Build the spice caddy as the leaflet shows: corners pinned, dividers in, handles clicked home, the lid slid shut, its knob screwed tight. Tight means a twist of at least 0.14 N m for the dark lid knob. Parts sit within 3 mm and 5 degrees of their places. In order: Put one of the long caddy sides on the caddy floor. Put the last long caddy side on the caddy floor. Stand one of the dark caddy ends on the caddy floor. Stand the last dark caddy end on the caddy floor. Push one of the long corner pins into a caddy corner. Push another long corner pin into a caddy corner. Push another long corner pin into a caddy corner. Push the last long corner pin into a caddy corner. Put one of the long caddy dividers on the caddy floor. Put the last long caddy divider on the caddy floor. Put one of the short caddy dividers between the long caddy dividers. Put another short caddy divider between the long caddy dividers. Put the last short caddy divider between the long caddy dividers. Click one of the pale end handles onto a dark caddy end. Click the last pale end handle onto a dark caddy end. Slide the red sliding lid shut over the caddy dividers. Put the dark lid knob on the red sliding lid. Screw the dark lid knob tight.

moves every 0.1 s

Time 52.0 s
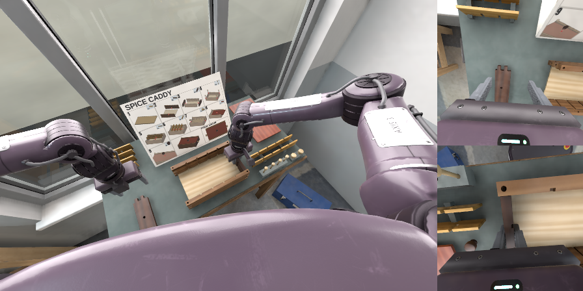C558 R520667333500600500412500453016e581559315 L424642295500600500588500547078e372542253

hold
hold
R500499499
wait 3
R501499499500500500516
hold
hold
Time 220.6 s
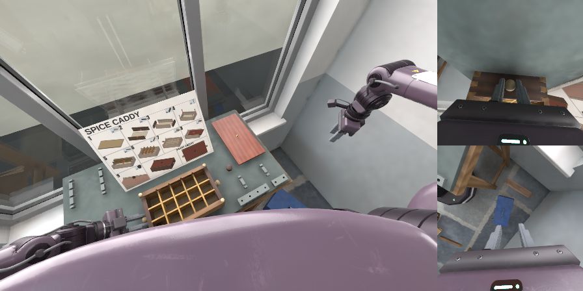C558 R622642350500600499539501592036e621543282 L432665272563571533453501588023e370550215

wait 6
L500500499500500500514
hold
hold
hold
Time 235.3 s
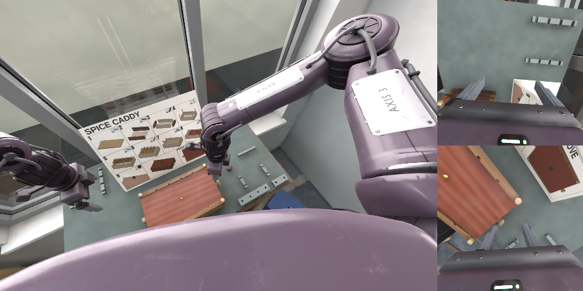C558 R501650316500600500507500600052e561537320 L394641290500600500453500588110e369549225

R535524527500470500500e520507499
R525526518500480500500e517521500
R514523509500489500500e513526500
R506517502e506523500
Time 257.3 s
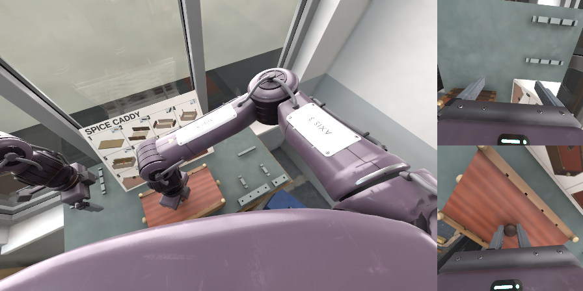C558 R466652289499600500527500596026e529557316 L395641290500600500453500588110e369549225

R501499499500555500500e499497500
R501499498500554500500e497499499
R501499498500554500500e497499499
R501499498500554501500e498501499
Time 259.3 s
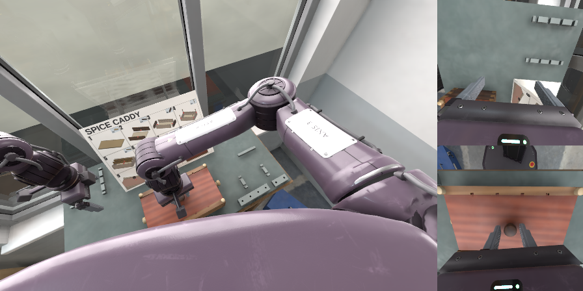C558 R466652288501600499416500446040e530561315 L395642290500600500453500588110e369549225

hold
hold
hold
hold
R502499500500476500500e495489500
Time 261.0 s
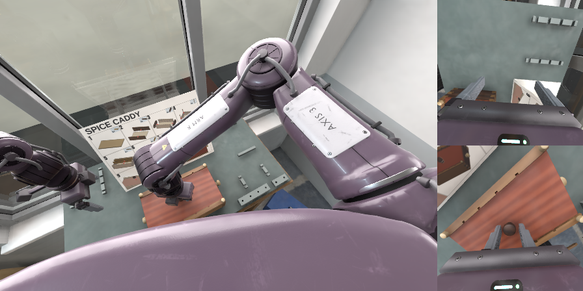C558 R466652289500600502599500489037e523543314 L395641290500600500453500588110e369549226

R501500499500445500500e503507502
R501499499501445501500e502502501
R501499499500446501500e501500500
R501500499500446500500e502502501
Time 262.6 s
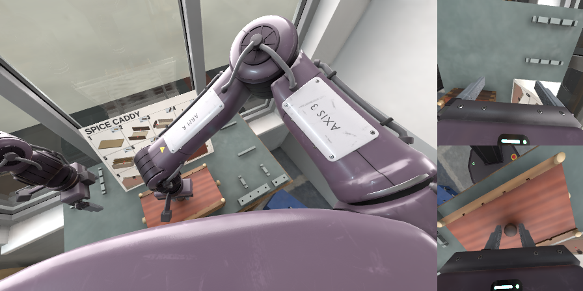C558 R466652288501600499401500484037e519534310 L395641290500600500453500588110e369549225

hold
hold
hold
hold
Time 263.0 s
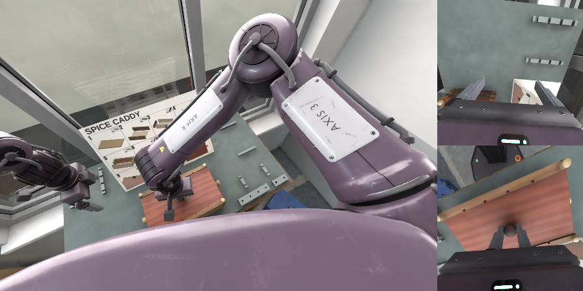C558 R466652288501600498402500481027e519534310 L395641290500600500453500588110e369549225

R501499499501504500500
R501499499501523500500
R501499499500544501500
R502499500500553501500
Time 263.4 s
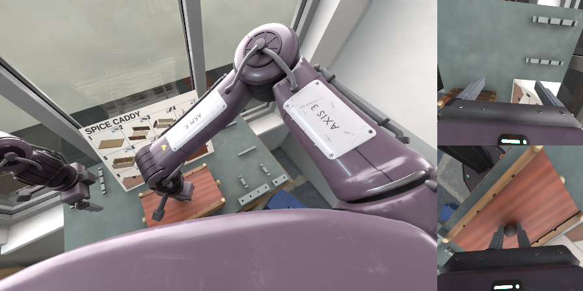C558 R466652288500600498404500527026e521537312 L395641290500600500453500588110e369549225

R501499499500554500500
R501499499500554500500
R501499499500554500500
R501499499500555500500
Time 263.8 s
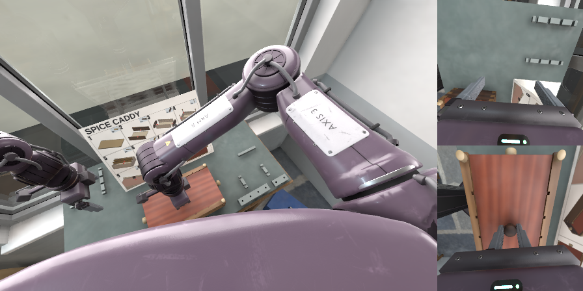C558 R466652288499600499455501589026e526546315 L395641290500600500453500588110e369549225

R501499499500555500500
R501499499500554500500
R501499499500554500500
R501499499500554500500
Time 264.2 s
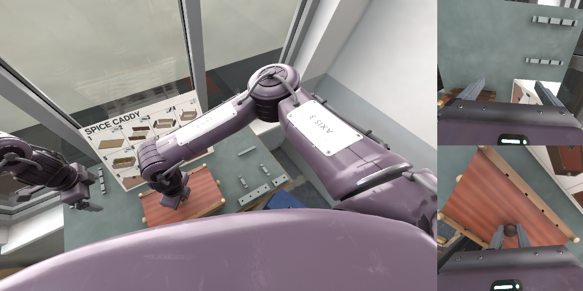C558 R466652289498600500527501596026e529554316 L395641290500600500453500588110e369549225

R501499499500555500500e500507499
R501499499500555500500e498502499
R501499499500554500500e497499499
R501499498500554500500e496496499
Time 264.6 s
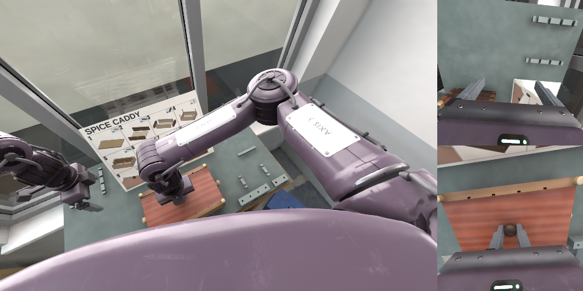C558 R466652289499600501590500544026e529557316 L395641290500600500453500588110e369549225

R502499499500554500500e497498499
R501498498500554500500e497499499
R501498498500555500500e497499499
R502499499500555500500e497498499
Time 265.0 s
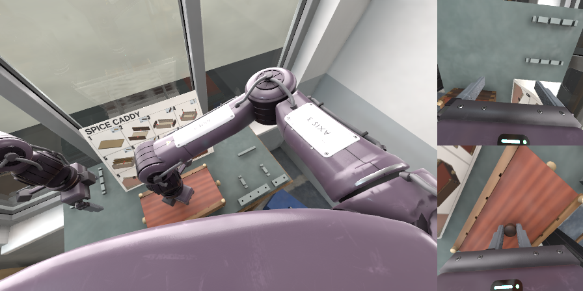C558 R466652288500600501588500452026e528556315 L395642290500600500453500588110e369549225

R502499499500554500500e497498499
R502499499500554500500e497498499
R501499499500555500500e498501499
R501499499500555500500e500500500
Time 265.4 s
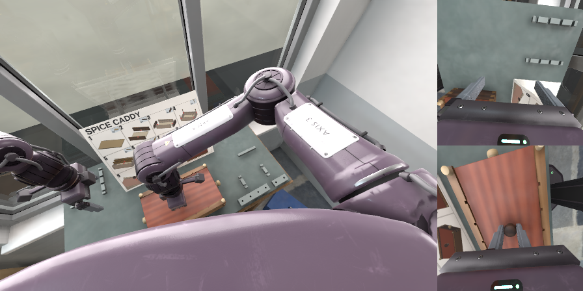C558 R466652289502600501523500403026e527556315 L395642290500600500453500588110e369549225

R501498499500554500500e500500500
R502498499500554500500e500500500
R502499499500555500500
R501499499500554500500
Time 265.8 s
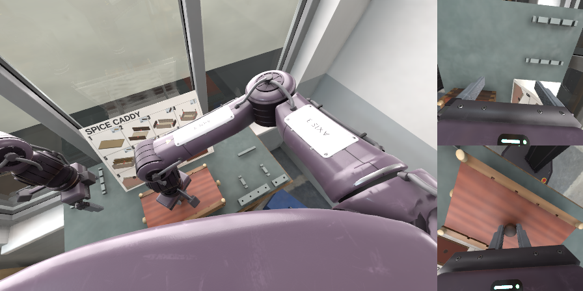C558 R466652288502600499442500418026e528557315 L395642290500600500453500588110e369549225

R501499499500550500514
R501499499500531501511e503507500
R501498499500511501500
hold
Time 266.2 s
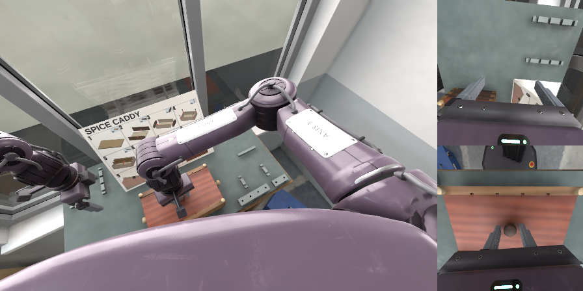C558 R466652288501600499416500446040e530561315 L395641290500600500453500588110e369549225

hold
R501500500
hold
hold
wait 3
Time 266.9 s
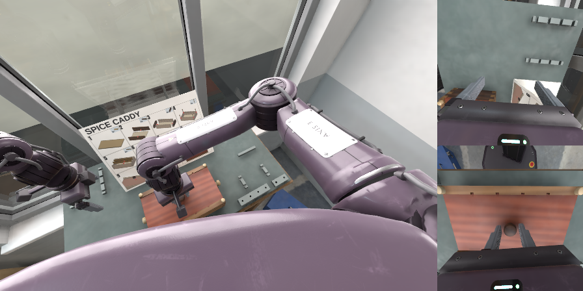C558 R466652289501600499416500446037e530561315 L395641290500600500453500588110e369549225

R501499499500475500500
R501499499500451500500
R501500499500444500500e491482499
R501500499500443500500
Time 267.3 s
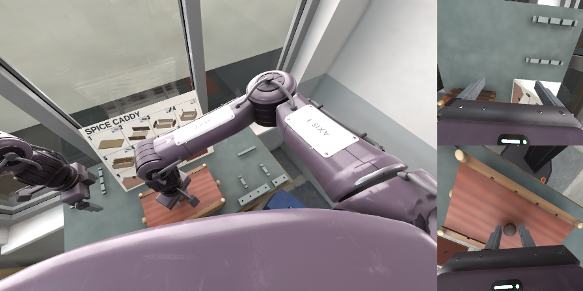C558 R466652289502600499460500408037e528556315 L395642290500600500453500588110e369549225

R502499499500442500500
R502499499500442500500e493481498
R501499499500443501500
R501499499500443500500e491481496
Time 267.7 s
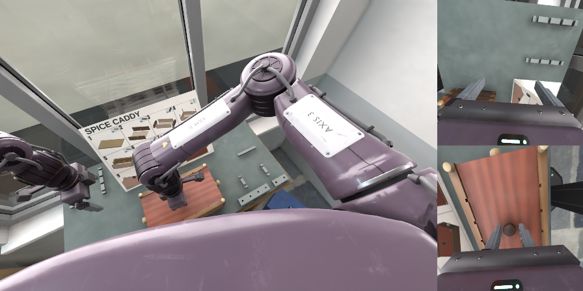C558 R466652289501600501547500412037e525548315 L395641290500600500453500588110e369549225

R501500499500443500500
R501500500500443500500
R501499500500443500500e495491497
R501499499500443501500e505509503
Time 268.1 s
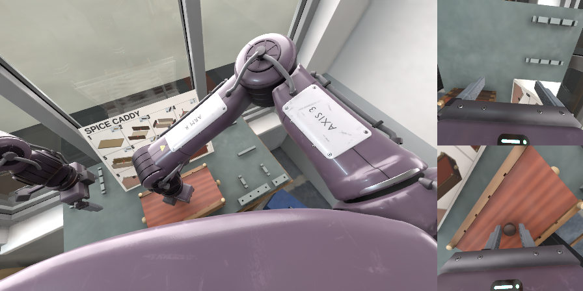C558 R466652289501600501598499481037e522541313 L395641290500600500453500588110e369549225

R501500499500443501500e510518506
R501500499500442500500e503507502
R501499499500442500500e498498499
R500499499500447500463e498495499
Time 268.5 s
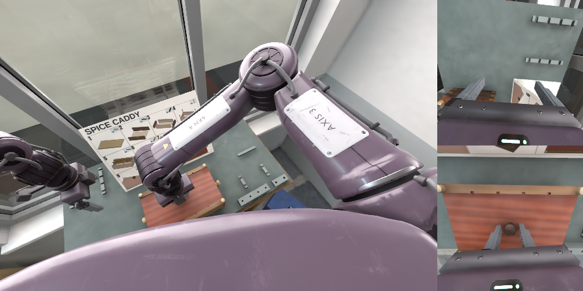C558 R466652289499600501583500555037e524544314 L395641290500600500453500588110e369549225

R501500499500468501500
R501499499500489501500
hold
hold
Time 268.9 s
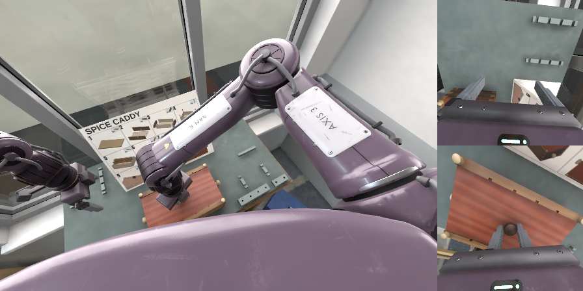C558 R466652289498600501555500583030e524543314 L395641290500600500453500588110e369549225

hold
hold
hold
R501500499500519500500
R501500499500538500500
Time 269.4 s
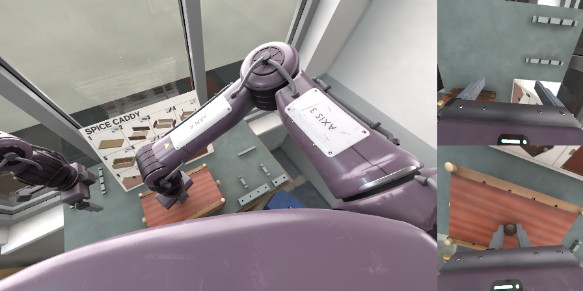C558 R466652289499600501571500571027e525544314 L395641290500600500453500588110e369549225

R502500499500544500500
R502500499500544500500
R501500499500544500500
R501500499500544500500
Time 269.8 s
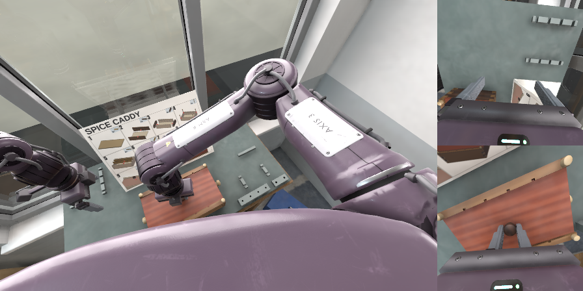C558 R466652289499600502598500519027e527552315 L395641290500600500453500588110e369549225

R501500499500545500500
R501500499500543500500
R501500499500535500500e499505499
R502500499500527500500e496495499
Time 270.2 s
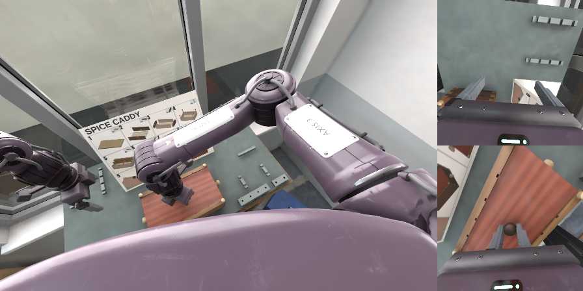C558 R466652289501600502588500453027e528557315 L395641290500600500453500588110e369549225

R502499499500524500500
R501499499500523500500e501503500
R501500500500523500500e500500500
R501499499500524500500e496495499
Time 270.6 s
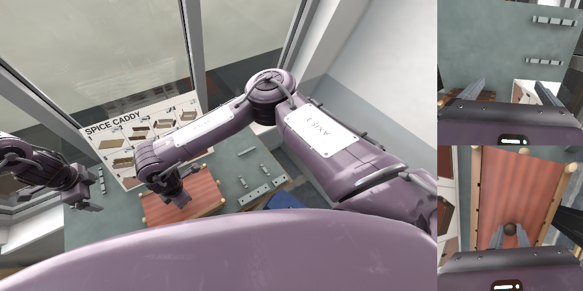C558 R466652289501600501566500425027e528557315 L395641290500600500453500588110e369549225

R501499499500524500500
R501499499500524500500e501503500
R501500499500524500500e500500500
R501500499500524500500e498493500
